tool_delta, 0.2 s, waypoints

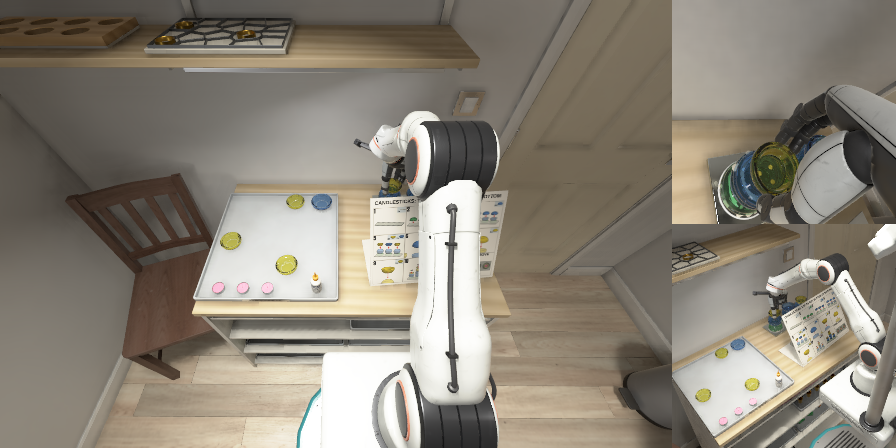R 216 695 769, 0 100 1, 65 -1 76, 69, tips 22 21 177, 34 112 178, 8 111 178, -15 60 79, -31 60 72. Base. Head 0 50. Camera 828, 0 77 64, 100 0 0

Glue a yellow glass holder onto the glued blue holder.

R500499502500500500485t501513499i500493500m500494499r500500499l501500500 B500500500
